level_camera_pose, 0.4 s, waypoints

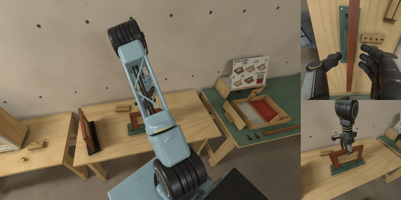R -26 940 716, -2 100 6, -22 -7 97, 53, tips 0 -39 176, 30 37 178, 0 37 178, -30 37 178. Camera 1179, 0 74 67, 100 0 0
R494735429498600506478493597053t500500500i500500500m500500500r500500500

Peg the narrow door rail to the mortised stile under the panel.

R493711430498600507478492597053t500499500i500499500
